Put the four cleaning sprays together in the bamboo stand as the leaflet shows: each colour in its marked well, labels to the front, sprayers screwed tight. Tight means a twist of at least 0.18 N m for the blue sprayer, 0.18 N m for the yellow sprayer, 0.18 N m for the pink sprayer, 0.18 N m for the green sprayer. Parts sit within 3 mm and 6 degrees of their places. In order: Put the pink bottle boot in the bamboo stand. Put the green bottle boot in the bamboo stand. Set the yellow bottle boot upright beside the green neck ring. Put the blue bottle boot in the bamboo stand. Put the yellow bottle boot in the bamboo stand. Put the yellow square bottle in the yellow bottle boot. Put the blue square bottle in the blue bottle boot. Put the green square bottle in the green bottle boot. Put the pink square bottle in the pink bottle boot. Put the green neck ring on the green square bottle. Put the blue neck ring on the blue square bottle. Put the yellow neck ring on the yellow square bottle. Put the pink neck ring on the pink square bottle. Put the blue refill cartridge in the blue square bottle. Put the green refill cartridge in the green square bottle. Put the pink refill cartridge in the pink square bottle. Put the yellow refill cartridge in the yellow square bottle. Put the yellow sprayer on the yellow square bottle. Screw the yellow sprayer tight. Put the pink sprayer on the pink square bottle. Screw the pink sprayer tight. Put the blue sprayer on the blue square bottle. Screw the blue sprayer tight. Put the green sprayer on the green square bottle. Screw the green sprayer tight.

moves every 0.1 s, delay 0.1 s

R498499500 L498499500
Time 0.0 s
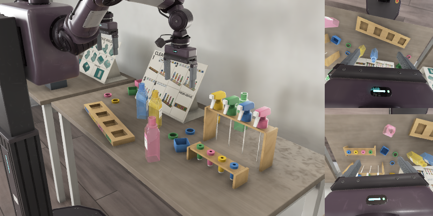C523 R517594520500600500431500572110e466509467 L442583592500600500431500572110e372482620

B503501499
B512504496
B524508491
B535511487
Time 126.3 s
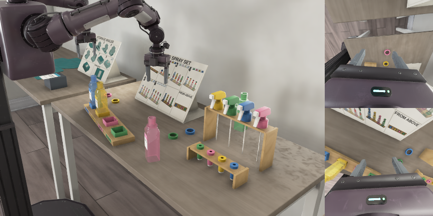C523 R495622605500600500591500459078e470526539 L392616703500600500588500548080e321532688

hold
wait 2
R499499499
R499499500
hold
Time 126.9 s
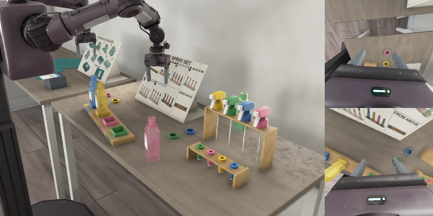C523 R495622605500600500591500458078e470526539 L392616703500600500588500548080e321532688

hold
hold
B502498500
B507492500
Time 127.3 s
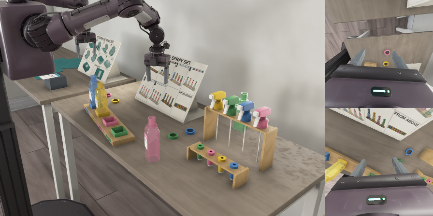C523 R495622605500600500591500458078e470526539 L392616703500600500588500548080e321532688

B515482500
B523473500
B530466500
B536460500
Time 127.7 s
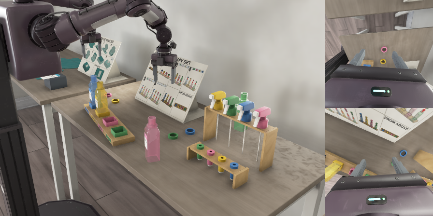C523 R506621603500600500591500458078e480526537 L403616701500600500588500548080e331532686

B539456501
B541454501
B541453500
B539454500
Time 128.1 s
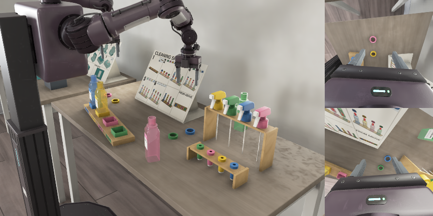C523 R533622599500600500591500458078e505526533 L430616697500600500588500548080e355532682

B537458500
B533463500
B527469500
B520477501
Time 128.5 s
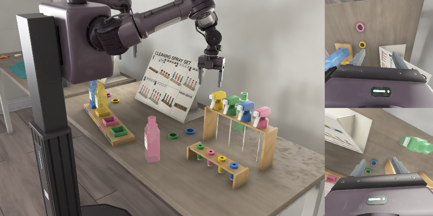C523 R560622594500600500591500458078e534526527 L456616691500600500588500548080e384532676

B513486500
B505494500
hold
hold
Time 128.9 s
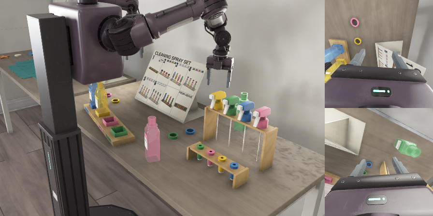C523 R564622593500600500591500459078e539526526 L460616691500600500588500548080e388532675

hold
hold
hold
hold
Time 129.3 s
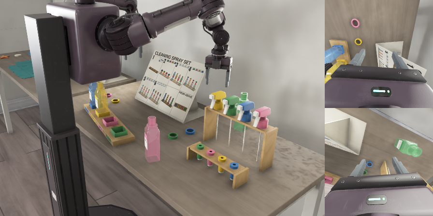C523 R564622593500600500591500459078e539526527 L460616691500600500588500548080e389532675

hold
hold
hold
R510500495500503500500
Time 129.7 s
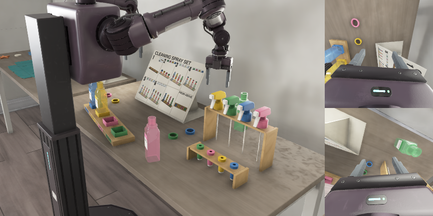C523 R564622593500600500591500459078e539526527 L460616691500600500588500548080e389532675

R522501490500507500500
R531501486500509500500
R535501484500511500500
R537501483500512500500
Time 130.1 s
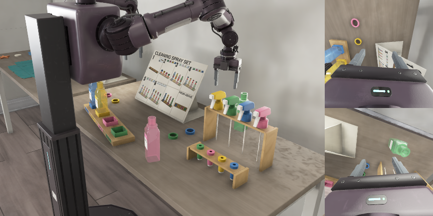C523 R574622589500600500586500449078e539527527 L460616691500600500588500548080e389532675

R536500484500511500500e503515509
R529500487500509499500
R521501490500507499500
R513500494500504500500
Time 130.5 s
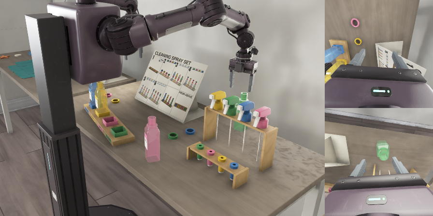C523 R589623583500600500577500436078e541532528 L460616691500600500588500548080e389532675

R506499496500502500500
hold
R500500498
hold
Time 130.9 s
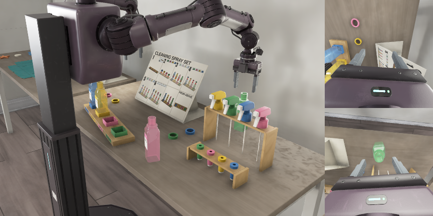C523 R592623582500600500575500434078e541533530 L460616691500600500588500548080e389532675

hold
hold
R499506499
R499514499501501499500
R499526498
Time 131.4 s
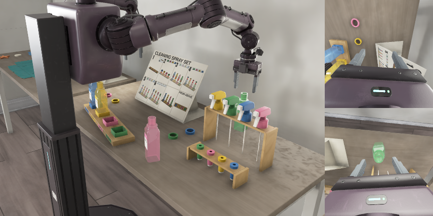C523 R592624582500600500575500434078e541534530 L460616691500600500588500548080e389532675

R499536498500500500500e504528506
R499540499
R499538498
R499523499
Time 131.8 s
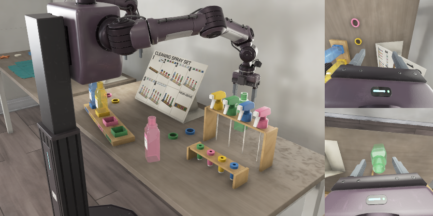C523 R592641582500600500574500433078e543546532 L460616691500600500588500548080e389532675

R499509499e501513505
R499501499
hold
hold
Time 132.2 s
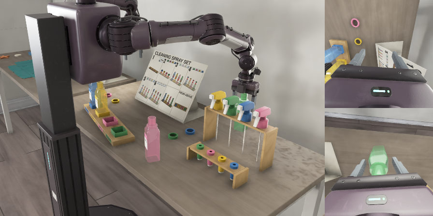C523 R592646582500600500574500433078e543549532 L460616691500600500588500548080e389532675

hold
R499499499500500500465
hold
hold
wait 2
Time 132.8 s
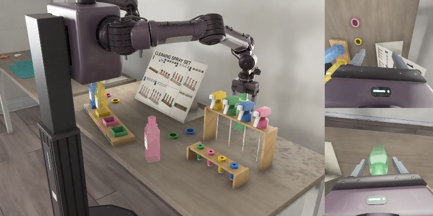C523 R592646582500600500575500433064e543548532 L460616691500600500588500548080e389532675

hold
hold
hold
R497494499
R493484499500498500490
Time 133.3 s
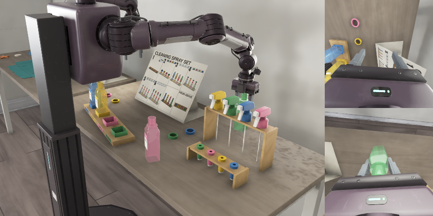C523 R592645582500600500575500433050e543548532 L460616691500600500588500548080e389532675

R484475502500494500500
R470473505500489500500
R460476507500485500500
R457479507500484501500
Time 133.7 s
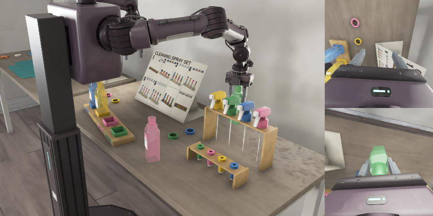C523 R583636584501600500582499443050e543542526 L460616691500600500588500548080e389532675

R457484508500484501500
R457491509500484501500
R457495509500484501500
R457495508500483500500
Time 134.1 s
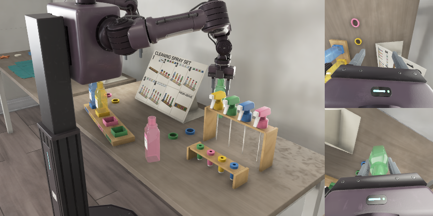C523 R562630589500600500595500469050e543536521 L460616691500600500588500548080e389532675

R461495507500485500500
R468496505500488501500
R479497503500492501500
R491499501
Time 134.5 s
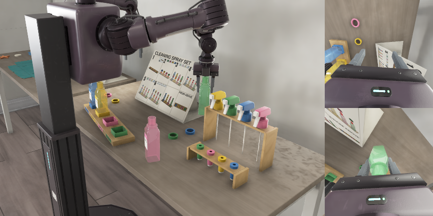C523 R548629591500600500599500487050e542535522 L460616691500600500588500548080e389532675

hold
hold
hold
R499498498
hold
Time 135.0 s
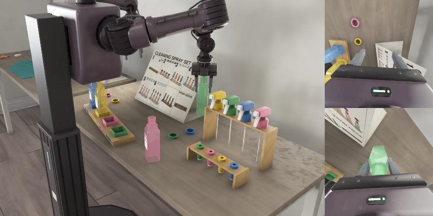C523 R548629592500600500599500487050e542535522 L460616691500600500588500548080e389532675

B493500500
B482500500
B469499500
B458499500
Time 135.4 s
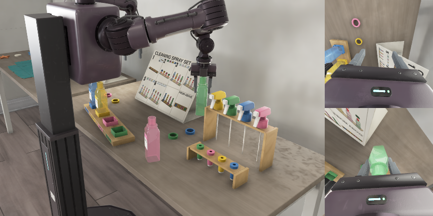C523 R544630589499600499599501487050e537535517 L457617688500600500588501548080e383532671

B448499500
B442499501
B440499501
B440499500
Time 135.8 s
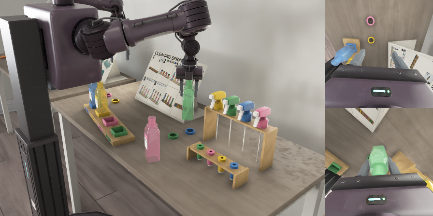C523 R527628575500600500599500488050e523534505 L440615674500600500588500548080e368532659

B442499500
B447499500
B454499500
B464499501
